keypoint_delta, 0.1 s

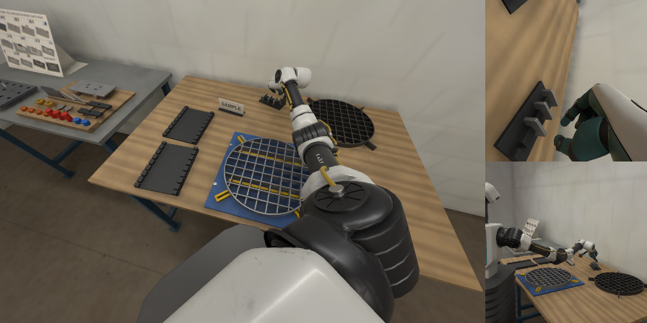R 198 483 792, 29 79 54, -85 -6 53, 6, tips 15 32 124, 15 62 126, 7 44 75, -10 41 65, -21 39 59. Base. Head -38 52. Camera 555, 3 82 58, 100 -3 0

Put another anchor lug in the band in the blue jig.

R500527500497499503505499498t500500500i500499500m500500500r500500500l500500500 B500500500
